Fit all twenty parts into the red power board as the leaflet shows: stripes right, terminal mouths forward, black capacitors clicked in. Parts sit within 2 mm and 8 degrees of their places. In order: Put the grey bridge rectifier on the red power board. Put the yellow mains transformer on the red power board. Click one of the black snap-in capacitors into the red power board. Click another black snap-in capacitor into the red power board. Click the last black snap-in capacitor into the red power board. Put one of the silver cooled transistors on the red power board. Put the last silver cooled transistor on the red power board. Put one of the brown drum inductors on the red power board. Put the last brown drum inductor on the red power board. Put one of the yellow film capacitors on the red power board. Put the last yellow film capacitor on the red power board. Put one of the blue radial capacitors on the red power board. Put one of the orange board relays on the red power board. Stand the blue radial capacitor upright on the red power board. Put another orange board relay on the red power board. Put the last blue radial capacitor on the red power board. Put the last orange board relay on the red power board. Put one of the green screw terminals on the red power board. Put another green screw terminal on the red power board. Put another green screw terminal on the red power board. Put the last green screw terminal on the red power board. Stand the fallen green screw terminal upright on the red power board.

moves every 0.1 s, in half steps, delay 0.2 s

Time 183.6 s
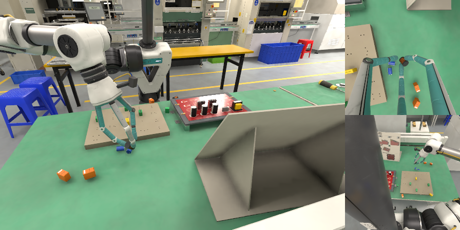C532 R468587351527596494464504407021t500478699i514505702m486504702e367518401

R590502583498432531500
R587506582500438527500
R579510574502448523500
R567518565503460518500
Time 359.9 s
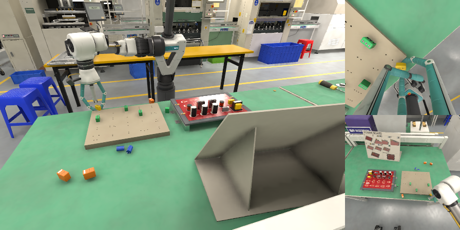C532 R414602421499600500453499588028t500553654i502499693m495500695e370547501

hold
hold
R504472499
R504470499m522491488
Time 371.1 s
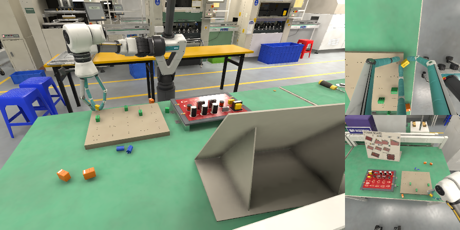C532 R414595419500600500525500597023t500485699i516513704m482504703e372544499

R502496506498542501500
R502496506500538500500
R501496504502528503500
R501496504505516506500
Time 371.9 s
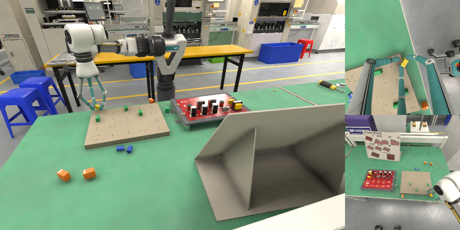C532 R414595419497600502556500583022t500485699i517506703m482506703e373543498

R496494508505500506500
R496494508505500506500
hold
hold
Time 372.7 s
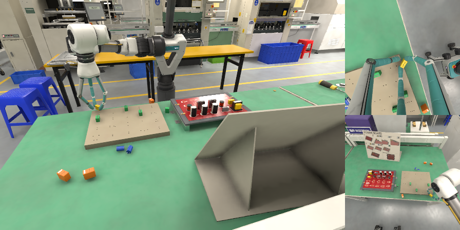C532 R413594420492599506556500583022t500485699i512507703m478505704e375542496

hold
hold
hold
hold
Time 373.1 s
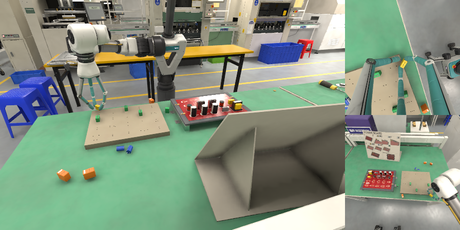C532 R413594420492599506556500583022t500485699i513506702m477505704e375542496

hold
hold
hold
hold
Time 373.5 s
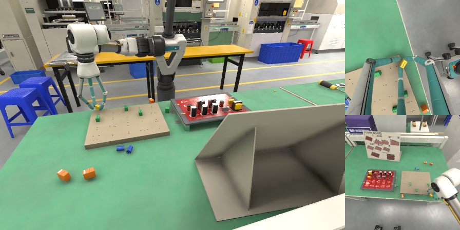C532 R413594420492599506556500583022t500485699i512505702m477506704e375542496

hold
hold
hold
hold
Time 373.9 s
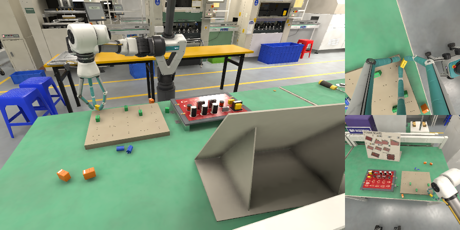C532 R413594420492599506556500583022t500485699i512505702m477506704e375542496

hold
hold
hold
hold
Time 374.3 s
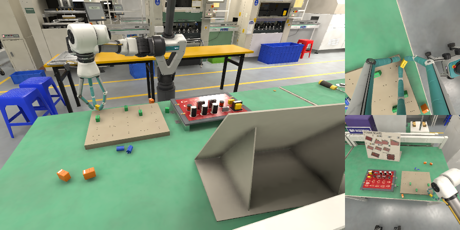C532 R413594420492599506556500583022t500485699i512506702m477506704e375542496

hold
hold
hold
hold
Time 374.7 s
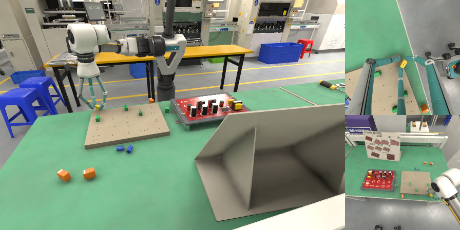C532 R413594420492599506556500583022t500485699i512506702m477506704e375542496

hold
hold
hold
hold
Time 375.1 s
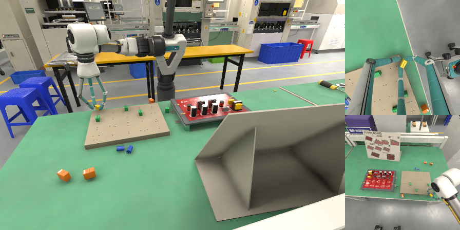C532 R413594420492599506556500583022t500485699i512505702m477506704e375542496

hold
hold
hold
hold
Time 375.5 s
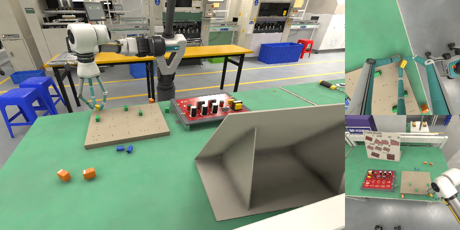C532 R413594420492599506556500583022t500485699i512505702m477506704e375542496

hold
hold
hold
hold
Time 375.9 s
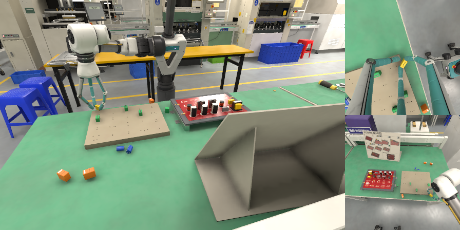C532 R413594420492599506556500583022t500485699i512506702m477506704e375542496

hold
hold
hold
hold
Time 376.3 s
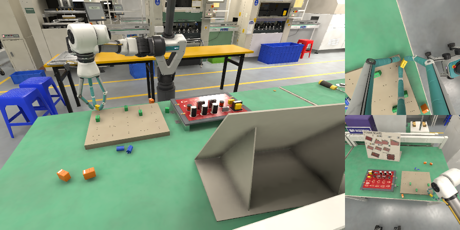C532 R413594420492599506556500583022t500485699i513506702m477506704e375542496

hold
hold
hold
hold
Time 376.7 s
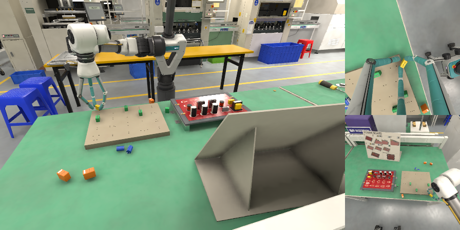C532 R413594420492599506556500583022t500485699i513506702m477506704e375542496

R498498504496500498500i496499499m510499498
R500498503492500493500i500499500m501500500
R502500503491500487500t500499500i501501500m499500500
R504500502489500485500t500498500i501500500m499501500
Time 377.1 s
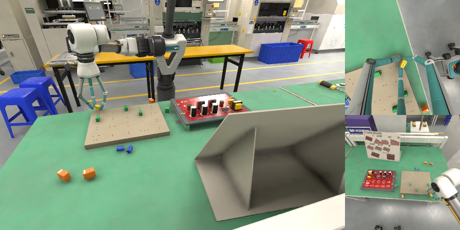C532 R413594420492600506556500583022t500485699i513505702m477506704e375542496

Rt500497500i502501500m498501500
Rt500496500i502502500m497502500
Rt500492500i508507498m496505498
Rt500488500i512510497m497507497
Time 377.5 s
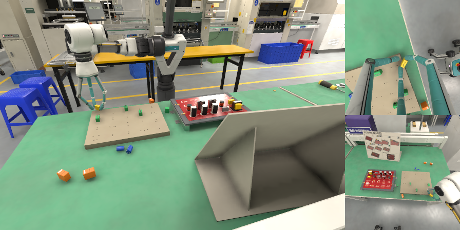C532 R413594420498600501556500583026t500483699i516505702m476507704e372544499

Rt500492500i509508497m500506496
Rt500498500i503503499m502503498
Ri498499500m503500499
hold
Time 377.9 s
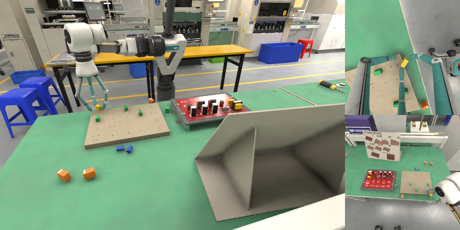C532 R414594420499600500556500583047t500471699i526515700m473513701e372544499

R501492502i498499500m502500499
R501488502
R501480502e503490498
R502474503
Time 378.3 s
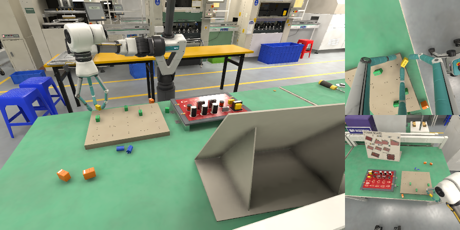C532 R414594420499600500556500583042t500473699i524514699m476513700e372544499

R502470503500506500500
R501472504500520500500
R499478506500540500500
R498484507500560500500
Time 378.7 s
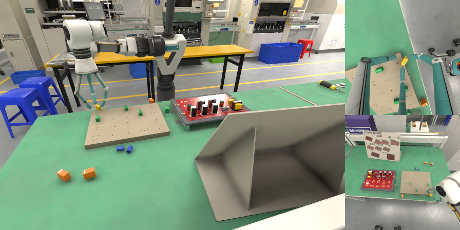C532 R414591420499600500556500583042t500473699i524514699m477514699e372543499

R499490508499580498500
R499496508499594498500e498498501
R499498508500604500500
R499498508502610499500
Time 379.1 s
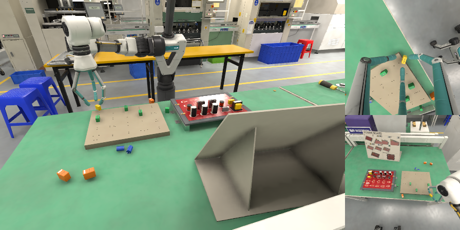C532 R414589420500600500577500563042t500473699i524514699m477514699e372542499

R500498510502608499500
R499500508502604499500
R500498510500594500500e497498502
R500498507500582500500
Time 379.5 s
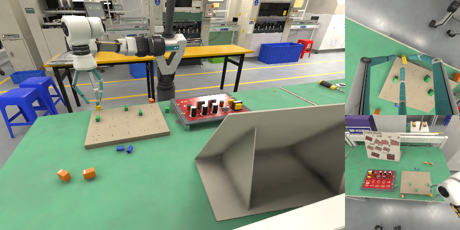C532 R413589421500600500600500510042t500473699i524514699m477514699e372542500

R500496507500566500500
R501496504500550500500
R501496504500534500500
hold
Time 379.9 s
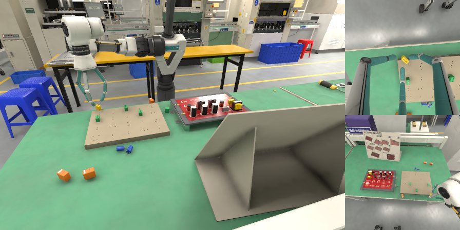C532 R413589422501600500593500463042t500473699i524514699m477514699e371542501

hold
hold
R502498503
hold
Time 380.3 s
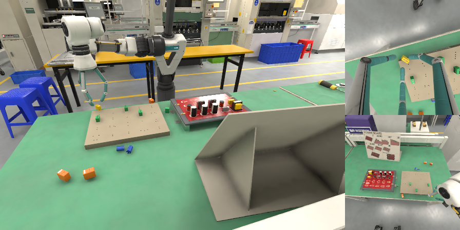C532 R413589422501600500586500449042t500473699i524514699m477514699e371542501

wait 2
R500500503t500505500i496498500m504498500
R500502503
R500504503t500505500i496498500m504498500
R502504503t500505500i496498500m504498500
R502502503t500505500i496498500m504498500
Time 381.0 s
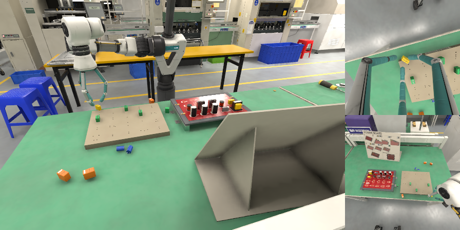C532 R413590422501600500586500449035t500477699i521512699m479512699e371542501

Rt500505500i496497500m504498500
Rt500505500i496497500m504497500
Rt500505500i496498500m504497500
Rt500505500i496498500m504498500
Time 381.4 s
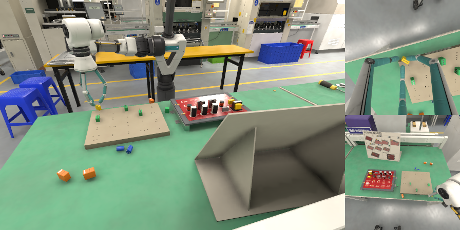C532 R413590422501600500586500449024t500483699i516510699m484510699e371543501

Rt500505500i496498500m504498500
Rt500505500i496498500m504498500
Rt500505500i496498500m504498500
Rt500505500i496498500m504498500
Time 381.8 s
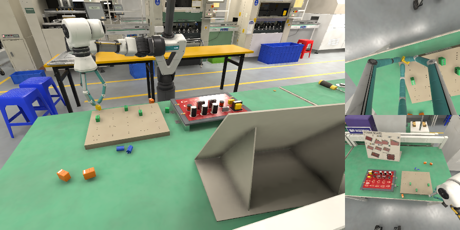C532 R413591422501600500586500449012t500489699i512507699m489507699e371543501

Rt500505500i496497500m504498500
Ri496497500m504497500
R501498504500502500500i496497500m504497500
R500500507i499499500m501499500
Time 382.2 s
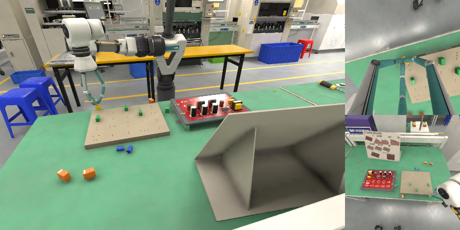C532 R413591422501600500586500449001t500495700i507504699m493505699e371543501

Rt500511496i488493495m511493495
Rt500524489i471483484m528483484
Rt500537480i456474470m544474470
Rt500542476i451471463m549471464
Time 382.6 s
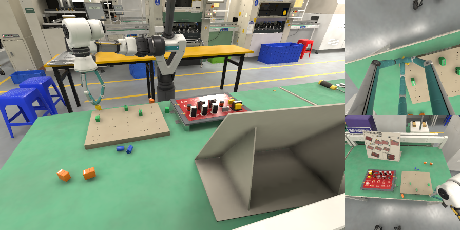C532 R413591423501600500586500449000t500496700i506504700m495504700e370543502

hold
Rt500539477
hold
R502498503498500501500
R502500503
Ri451470463
R501500502
